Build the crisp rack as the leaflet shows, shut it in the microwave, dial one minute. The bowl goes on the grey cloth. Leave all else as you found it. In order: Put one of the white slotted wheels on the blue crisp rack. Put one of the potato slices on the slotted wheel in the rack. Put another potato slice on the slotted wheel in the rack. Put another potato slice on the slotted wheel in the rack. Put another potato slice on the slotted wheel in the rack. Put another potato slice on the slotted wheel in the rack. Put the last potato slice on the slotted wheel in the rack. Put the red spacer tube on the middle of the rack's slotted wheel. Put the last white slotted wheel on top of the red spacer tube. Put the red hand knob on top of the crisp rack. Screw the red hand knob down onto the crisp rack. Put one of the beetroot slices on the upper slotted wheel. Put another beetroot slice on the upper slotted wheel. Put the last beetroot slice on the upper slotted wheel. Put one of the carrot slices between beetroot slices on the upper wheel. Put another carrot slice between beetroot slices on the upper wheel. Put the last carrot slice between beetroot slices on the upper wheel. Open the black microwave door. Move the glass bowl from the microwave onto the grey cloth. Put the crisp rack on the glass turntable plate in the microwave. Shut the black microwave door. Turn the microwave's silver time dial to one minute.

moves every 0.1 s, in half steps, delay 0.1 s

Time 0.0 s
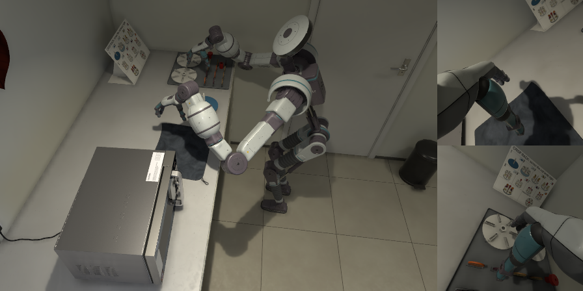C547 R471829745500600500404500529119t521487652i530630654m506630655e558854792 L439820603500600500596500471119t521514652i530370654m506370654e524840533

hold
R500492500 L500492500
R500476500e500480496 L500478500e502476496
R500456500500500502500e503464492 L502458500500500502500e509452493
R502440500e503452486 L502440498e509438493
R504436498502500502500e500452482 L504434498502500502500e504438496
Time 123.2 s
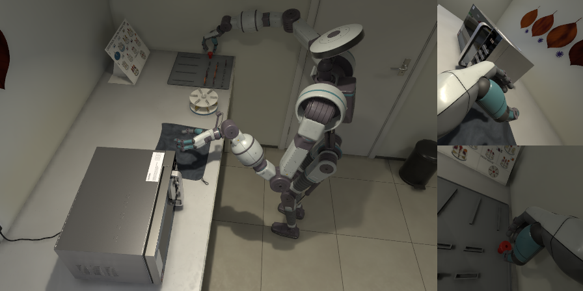C547 R490842809500600500411500546045t521525653i534591655m509591655e621763768 L456813554411526536538500593056t521480653i534404654m509404654e591885542

R500534500m500503500
R500524500
R499512498
hold
R500502500
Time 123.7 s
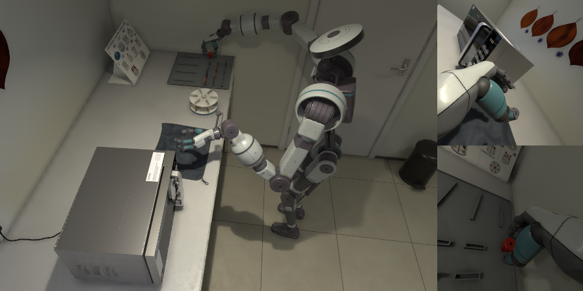C547 R490848809500600500411500546051t521522653i534594655m509594655e620766767 L456813554410526536538500593056t521480653i534404654m509404654e591885542

hold
Rt500503500i500498500m500498500
Rt500506500i500495500m500495500
Rm500495500
Rt500505500i500495500m500495500
Rt500504500i500495500m500495500
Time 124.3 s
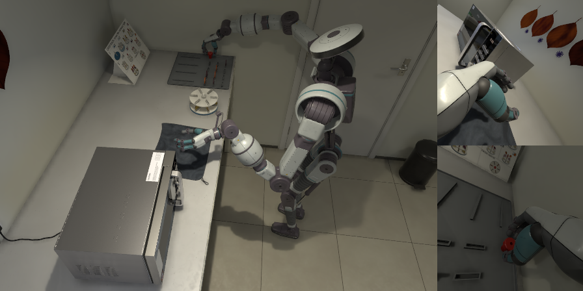C547 R490848809500600500411500546042t521527653i534590655m509589655e620766767 L456813554410526536538500593056t521480653i534404654m509404654e591885542

Rt500504500i500495500m500495500
Rt500504500i500495500m500495500
Rt500504500i500495500m500495500
Rt500499500i500495500m500499500
Ri500495500
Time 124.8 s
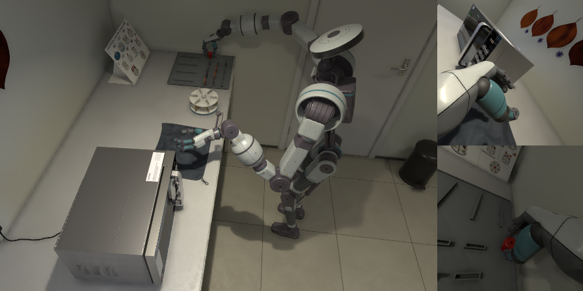C547 R490848809500600500411500546032t521530654i534582655m509583655e620766767 L456813554410526536538500593056t521480653i534404654m509404654e591885542

Rt500506499i500499500m500497499
Rt501512498i499499499m500495498
Rt501510498m500496499
Rt501509498i499497499
Rt501509498m500495498
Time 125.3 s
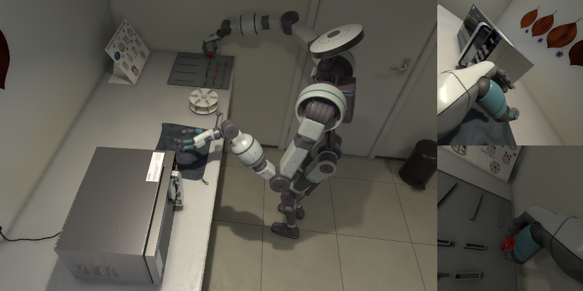C547 R490848809500600500411500546030t521532653i533582655m509583655e620766767 L456813554410526536538500593056t521480653i534404654m509404654e591885542

Ri500496499
hold
R500496500
R500478500t501510498m499494498e497480499
R499456498e502472499
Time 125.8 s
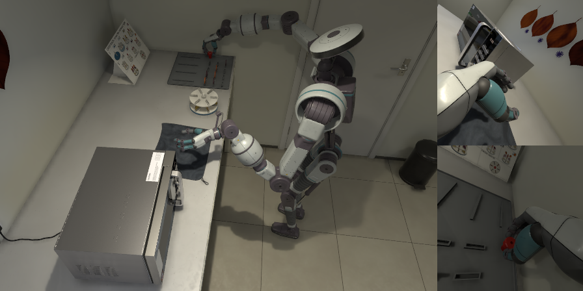C547 R490847809500600500411500546030t522532653i534582654m509583654e620765767 L456813554411526536538500593056t521480653i534404654m509404654e591885542

R498426488i499496499
R500416478499496498500t501511498
R499432469501482497500i499495499
R497460461500468500500t501512497m500494498
R495484453500462500500
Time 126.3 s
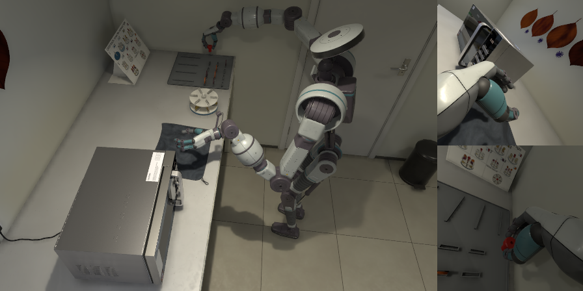C547 R490830803500600501406500535030t522532653i533582654m509583654e624759768 L456813554411526536538500593056t521480653i534404654m509404654e592885542

R497488447500460500500e507504505
R496490441497460499500e501504502
R497492438497460499500
R496492437498460501500
R497494438498460501500
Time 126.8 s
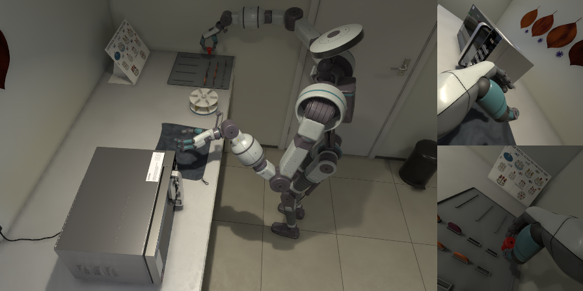C547 R489828788500600501400500500030t522532653i533582655m509583654e625761769 L456813554410526536538500593056t521480653i534404654m509404654e591885542

R496494441497460499500
R494492437499460498500
R494494437499460498500e483508493
R496492437497460499500e480504492
R497492438497460499500
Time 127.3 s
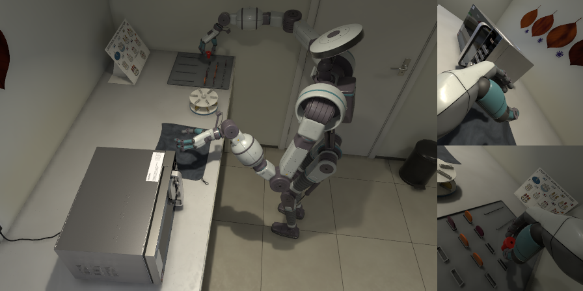C547 R488826772500600501406500465030t522532653i533582655m509583654e622764768 L456813554410526536538500593056t521480653i534404654m509404654e591885542

R497492438500460500500
R495494439499460498500
R495494439497460499500
R496494441497460499500e467504485
R496494441499460498500t500511498
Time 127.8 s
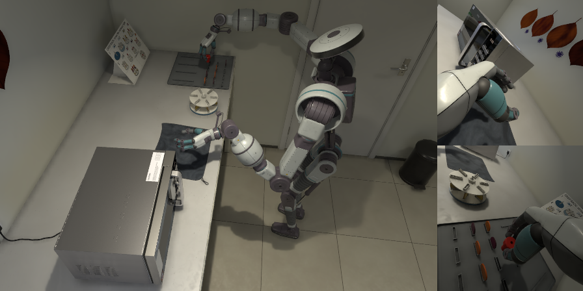C547 R487824756499600500425500434030t522532653i533582655m509583654e615766765 L456813554410526536538500593056t521480653i534404654m509404654e591885542

R495490439499460498500
R496494437499460498500
R497494438500462500500
R495494439500462500500e459498479
R496492441499460498500e455496474
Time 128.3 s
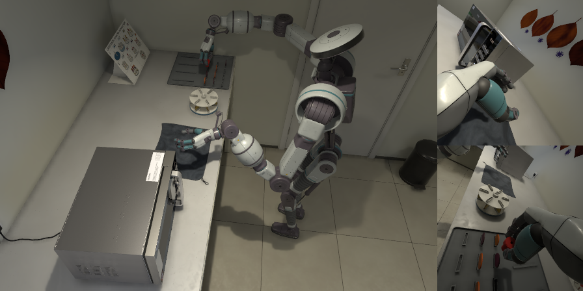C547 R486822740499600500453500412030t521532653i533582655m509583654e606767761 L456813554410526536538500593056t521480653i534404654m509404654e591885542

R496492441499460498500e454498472
R497494443499460498500e456500471
R497494447501460497500
R497494447501462497500
R496496446500462500500
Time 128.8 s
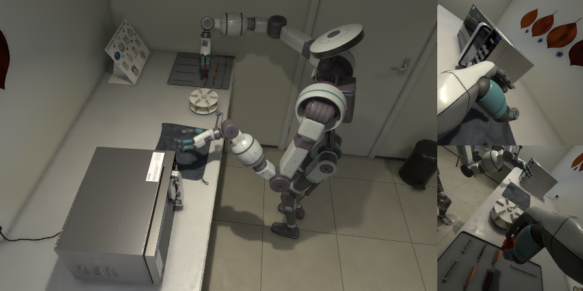C547 R485820727500600500484500401030t521532653i533582655m509583654e597766755 L456813554410526536538500593056t521480653i534404654m509404654e591885542

R495496448500460500500
R496494450499460498500e453494462
R496496450501460497500
R496496446502462499500
R495496435500460500500
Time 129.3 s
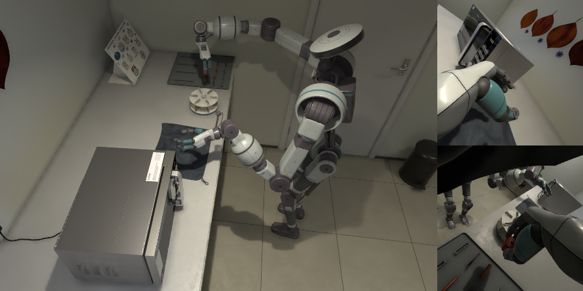C547 R484819712500600500522500403030t521532653i533582655m509583654e584766744 L456813554410526536538500593056t521480653i534404654m509404654e591885542

R495492426500460500500e454494456
R495492421502460499500e454490452
R496494423502462499500e456492451
R497498429501462497500e458496450
R498502436499460498500e458498450
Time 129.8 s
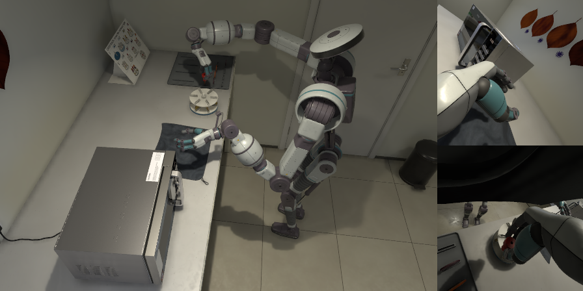C547 R483817693500600500555500416030t521532653i533582655m509583654e572765732 L456813554410526536538500593056t521480653i534404654m509404654e591885542

R498502440500460500500e460498451
R496498441500460500500e464496449
R496498441502460499500e465494446
R497504443502462499500e465498446
R496500446502464499500e469494451
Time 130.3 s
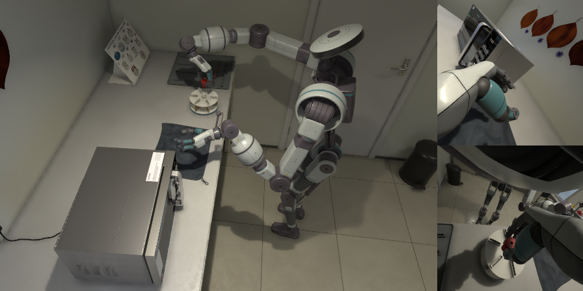C547 R483818680500600500579500439030t521532653i533582655m509583654e565764722 L456813554410526536538500593056t521480653i534404654m509404654e591885542

R496500454500466500500e473484453
R498512467500476500500e480486466
R498510479500486500500e489486479
R499508489e494494489
R501506497e498500496
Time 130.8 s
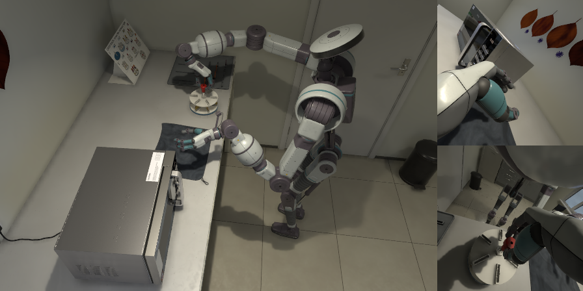C547 R482820670500600500591500458030t521532653i533582655m509583654e559762712 L456813554411526536538500593056t521480653i534404654m509404654e591885542

hold
hold
hold
hold
R500502500
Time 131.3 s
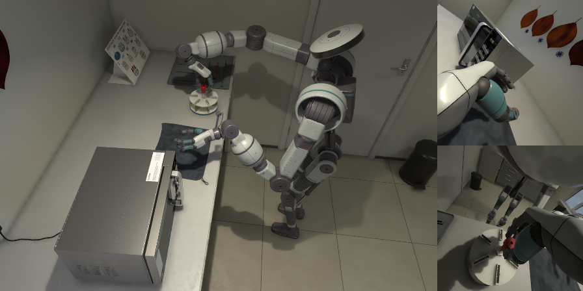C547 R482820670500600500590500457030t521532653i533582655m509583654e559761712 L456813554410526536538500593056t521480653i534404654m509404654e591885542

R501508502
R501512502
R501510502
R501512502
R501512502
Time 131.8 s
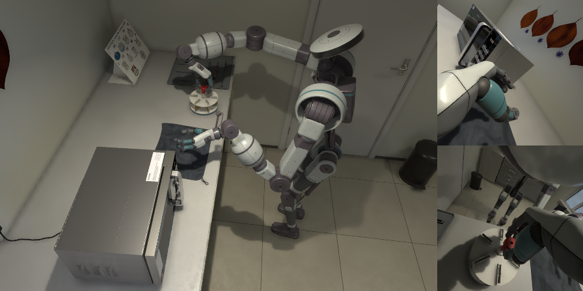C547 R482822671500600500590500457030t521532653i533582655m509583654e559763712 L456813554410526536538500593056t521480653i534404654m509404654e591885542

R501512502
R500510500
R500512500
R500512500
R500510500
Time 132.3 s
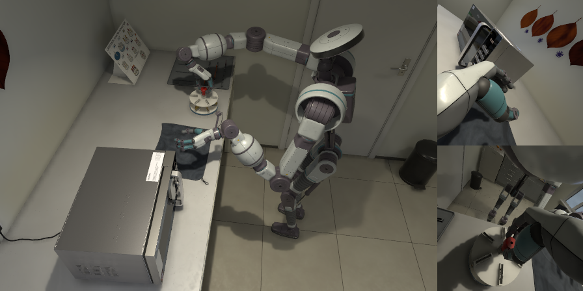C547 R482825671500600500590500457030t521532653i533581654m509583654e559765712 L456813554411526536538500593056t521480653i534404654m509404654e591885542

R500506500
hold
hold
hold
R500504500500522500500t501513497
R500506500500548500500t501514497i500495499e521502539
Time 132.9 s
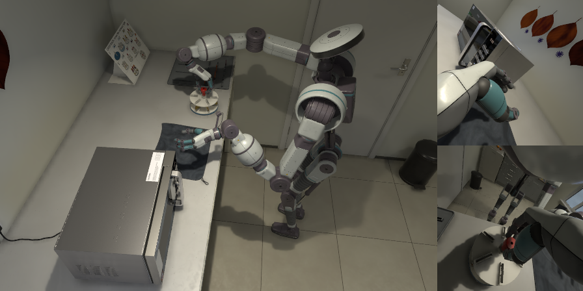C547 R482826671500600500590500456029t521532653i533581654m509582654e559765713 L456813554411526536538500593056t521480653i534404654m509404654e591885542

R500506500501578502500
R501506502501600502500e559502591
R499506503498612501500
R498506501496614502500e584492603
R498508501496612502500
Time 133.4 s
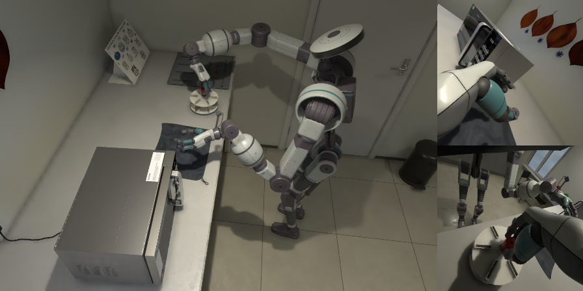C547 R482826670501600502532502405029t520533653i534581654m509583654e574765734 L456813554411526537538500593056t521480653i534404654m509404654e592885542

R498506501496608502500e585466584
R498506501496598502500
R498506501497588504500e561444547
R496506502497580504500
R496504502497570504500e533424512
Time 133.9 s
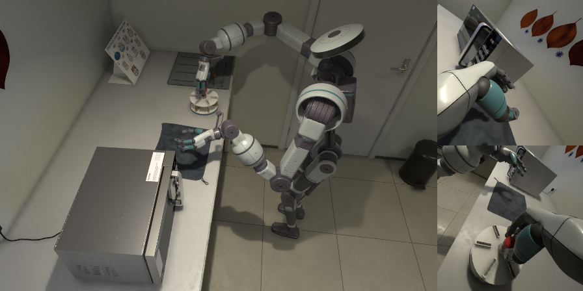C547 R482826670501600501448502415029t521533653i534581654m509582654e590752748 L456813554411526537538500593056t521480653i534404654m509404654e591885542

R496506502499562503500
R496506502499556503500
R498504501501554502500e506404468
R499506503500554500500t502512497i498494498
R499504503500554500500e496444471
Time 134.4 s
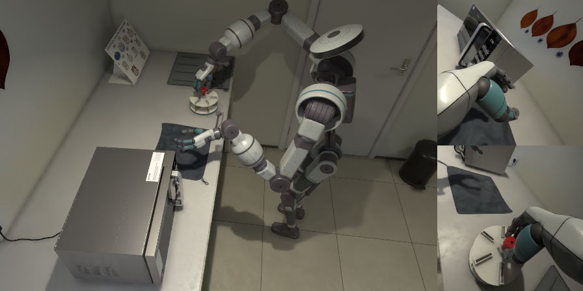C547 R482826670500600500412500453029t521533653i534581655m509582654e592729742 L456813554410526536538500593056t521480653i534404654m509404654e591885542

R499506503500552500500e495490491
R497506504501552502500e493520504
R497504504503562501500e487544509
R499506503503576501500e473554501
R499506503502588499500
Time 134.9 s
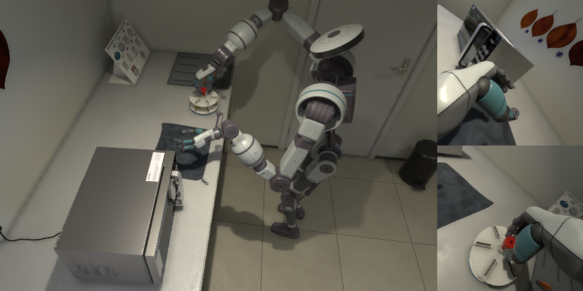C547 R482826671500600499400500502029t522533653i534582654m509582654e589734742 L456813554410526536538500593056t521480653i534404654m509404654e591885542

R499506503502598499500e444498446
R499506503502608499500
R499504503504612500500e424490411
R500504504504608498500
R500504504505590497500e439506423
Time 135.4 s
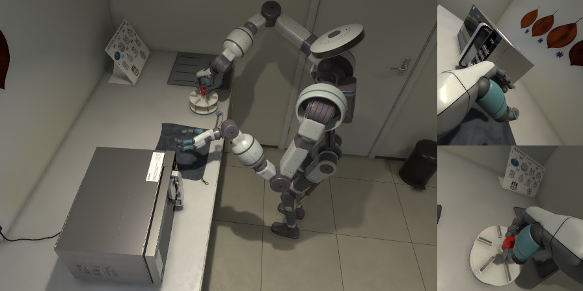C547 R482826671499600498441501581029t522532653i534581654m509581654e574734726 L456813554410526536538500593056t521480653i534404654m509404654e591885542

R502504504503564496500
R502504504503534496500
hold
hold
R503504501502500499500
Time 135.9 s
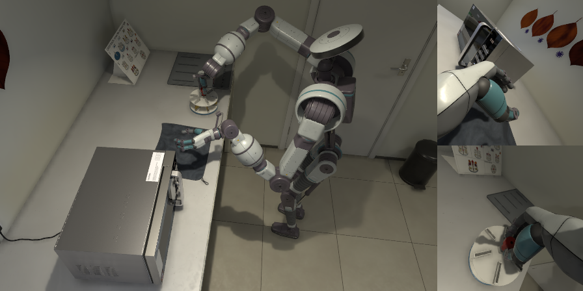C547 R481826671499600499476501597029t521532653i534581654m509581654e569736719 L456813554410526536538500593056t521480653i534404654m509404654e591885542

hold
hold
R500500500500500500500
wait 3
R501502502t501511498i499495499m500497500
R501504502501498497500t500504500i500498500m500499500
R501506502501496497500t500499500i500501500m500500499
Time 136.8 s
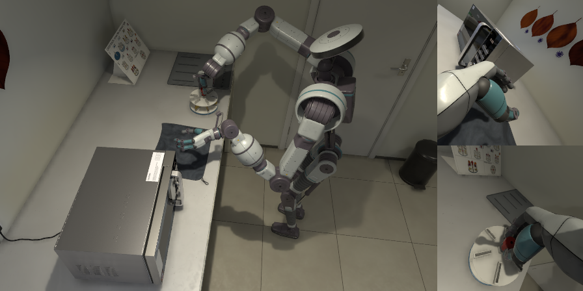C547 R481826671499600500476500597029t521532653i534581654m509582654e568736718 L456813554410526536538500593056t521480653i534404654m509404654e591885542

R501506502499490498500m500501500
R501506502500472500500t500499500i500501500m500501500
R500502500500452500500i500501500m500502500
R501500502500424500500t500498500i500503500m500503500e546490557
R500500500498402501500t500497500i500504500m500504500e562494576
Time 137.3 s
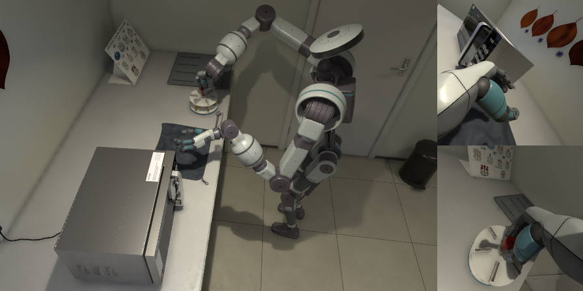C547 R481827671500600500453500588034t522529653i534583654m509583654e573735725 L456813554411526536538500593056t521480653i534404654m509404654e591885542

R501498502498390501500t500497499e575500587
R503498501498390501500t500499500i500502500m500503500
R502500499496400502500i500501500e565520572
R499502498496412502500i500501500e551506550
R499500498496420500500i500501500
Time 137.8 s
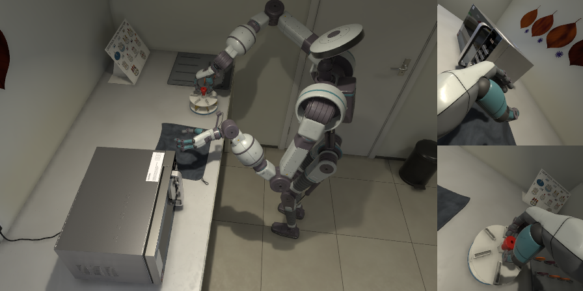C547 R482827671501600501401500516040t521527653i534587654m509588654e589736742 L456813554411526536538500593056t521480653i534404654m509404654e591885542

R499498498496430500500i500501500e528510528
R498498501496438500500
R498496501496442502500
R499498503498444501500e507536517
R501498502497444499500e500544513
